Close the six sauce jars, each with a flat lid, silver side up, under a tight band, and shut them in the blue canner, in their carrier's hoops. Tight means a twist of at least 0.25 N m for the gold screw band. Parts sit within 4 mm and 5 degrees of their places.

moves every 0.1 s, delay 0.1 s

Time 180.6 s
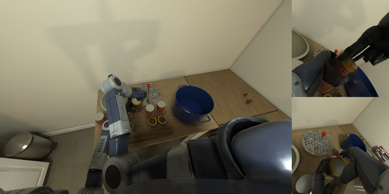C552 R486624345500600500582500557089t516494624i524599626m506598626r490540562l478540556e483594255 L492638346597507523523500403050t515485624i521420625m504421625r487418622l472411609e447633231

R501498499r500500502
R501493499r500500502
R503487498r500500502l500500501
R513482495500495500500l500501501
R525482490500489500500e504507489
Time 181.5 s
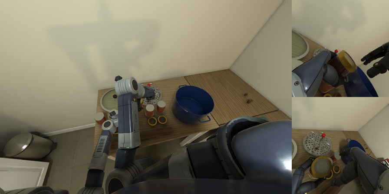C552 R502618339499600500563500577088t515495624i524598626m507598626r490540566l479539559e487598247 L492638346597506523523500403050t515486624i521420625m504421625r487418622l472412609e447633231

R554511483500470500500e523527497
R553511482500470499500e522526507
R551511481500470500500e522526517
R548511482500471500500e524527528
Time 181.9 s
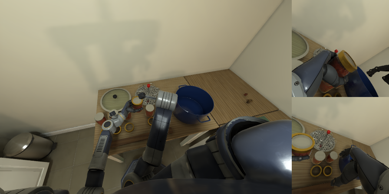C552 R525623332500600499522501598088t515495624i524598626m507598626r490540566l479539559e497610245 L491638346597507523523500403050t515486624i521420625m504421625r487418622l472412609e446633231

R539509486501475500500e525524530
R529507489501481500500e539529521
R524505490501484500500e563536508 L500499499
R522505491500484500500e573532500
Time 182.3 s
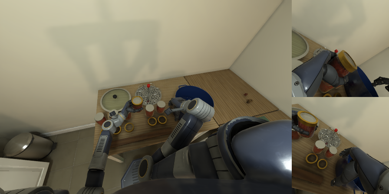C552 R543627326500600500485500599088t515495624i524598626m507598626r490540566l479539559e510622255 L491638346597507523523500403050t514486624i521420625m504421625r487418622l472412609e446633231

R513502494500479501500e579523497
R500498498500473501500e586513497
R481494505500471500500e592502503
R462491512500470501500e591491520
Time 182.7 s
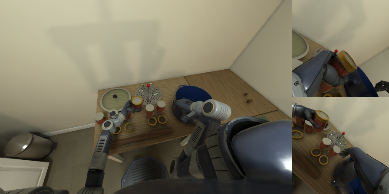C552 R548628324501600501454500589088t515495624i524598626m507598626r490540566l479539559e545633254 L491638346597507523523500403050t514486624i521420625m504421625r487418622l472412609e446633231

R451489516500470501500e582480541
R448487518500469501500e563472558 Lt503477497r501504499l500502500
R447487518500469501500e537470566
R446487517500469501500e515470567
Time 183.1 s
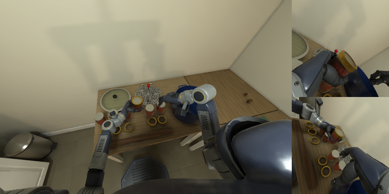C552 R530623331501600500419501559088t515495624i524598626m507598626r490540566l479539559e580625271 L491638346597507523523500403050t515486624i521420625m504421625r487418622l472413609e446633231

R445486515500469502500e499470565
R444485514501469502500e487469562
R447486514501470501500
R452487514500473501500
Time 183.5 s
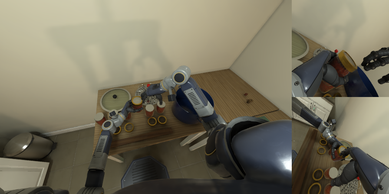C552 R507617338501600500401501515088t515495624i524598626m507598626r490540566l479539559e582611300 L491638346597507523523500403050t515485624i521420625m504421625r488419621l472413608e446633231

R460490512500478502500
R468494508501483502500
R480499504501490501500
R491504501
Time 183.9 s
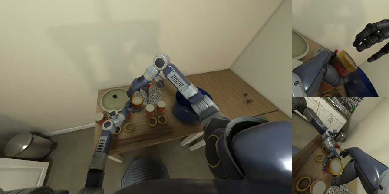C552 R490613344500600500402500480088t515495624i524598626m507598626r490540566l479539559e571600317 L492638345597507523523500403050t515485624i521420625m504421625r488419621l472413608e446633230

R497505499
R499503499
hold
hold
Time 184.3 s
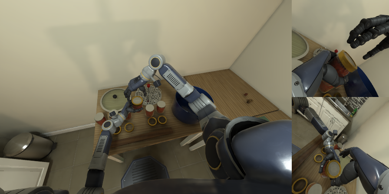C552 R487614345500600500403500477088t515495624i524598626m507598626r490540566l479539559e569599318 L491638345597507523523500403050t515485624i521420625m504421625r488419621l472413608e446633230

hold
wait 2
R499499497
hold
hold
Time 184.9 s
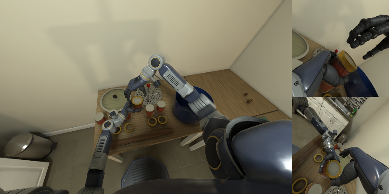C552 R487614344500600500403500478088t515495624i524598626m507598626r490540566l479539559e569600318 L491638345597507523523500403050t515485624i521420625m504421625r488419621l472413608e446633230

R500505499 L500499499501500500500
R500510499
R500515499 L501498499501500500500
R500517499 L501498500502500500500
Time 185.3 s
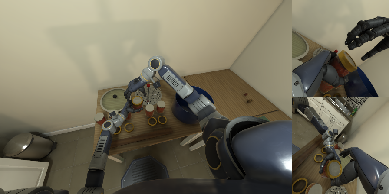C552 R487617344500600500403500478088t515495624i524598626m507598626r490540566l479539559e569601317 L491638346597506523523500403050t515485624i521420625m504421625r488419621l472413608e446633230

R501516499
R501513498
R500508498
R499504499e501498501
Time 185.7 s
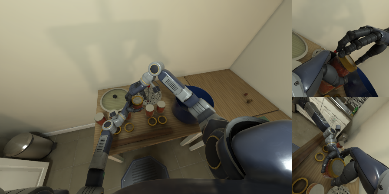C552 R487624344500600500403500478088t515495624i524598626m507598626r490540566l479539559e569604314 L492638346597506523523502403050t515485624i521420625m504421625r488419621l472413608e446633231

hold
hold
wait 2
L499499498
hold
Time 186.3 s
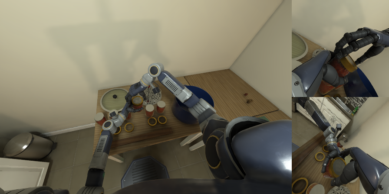C552 R487625345500600500403500478088t515495624i524598626m507598626r490540566l479539559e569604314 L492638346597506523523502403050t515485624i521420625m504421625r488419621l472413608e446633231

L499498498
hold
hold
hold
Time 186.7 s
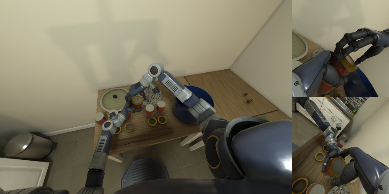C552 R487625345500600500403500478088t515495624i524598626m507598626r490540566l479539559e569604314 L491638346597506523523502403050t515485624i521420625m504421625r488419621l472413608e446633231

Rt500508500i500493500m500492500
Rt500512500i500490500m500489500
Rt500511500i500491500m500489500
Rt500511500i500491500m500488500
Rt500498500i500491500m500493500
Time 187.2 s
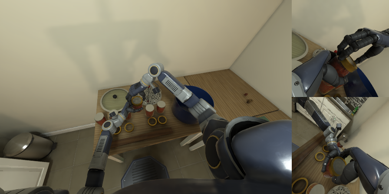C552 R487625345500600500403500478068t515505624i524588626m507587626r490540566l479539559e569604314 L491638346597505523523502403050t515485624i521420625m504421625r488419621l472413608e446633231

Rt500499500i500501500m500500499 L500499499
Rt500515500i499499500m500495499r500500499l500500499 Lm501506499r499504500l500502501
Rt501530497i499493499m499490498r500500497l500500497
Rt502538494i499485499m499483497l501500497
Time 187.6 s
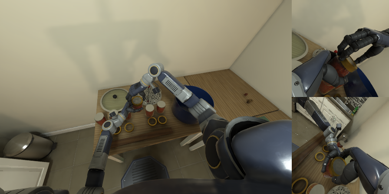C552 R487625345500600500403500478066t515506625i524586626m507586625r490540565l479539559e569604314 L491638346597506523523502403050t515485624i521420625m504421625r487419622l472413609e446633231

Rt502535494i499484498r500500497 Ll500501500
R500499498t502536493i499482498m500480496r500500497l501501498
Rl501500498
Rr500500497l500500498
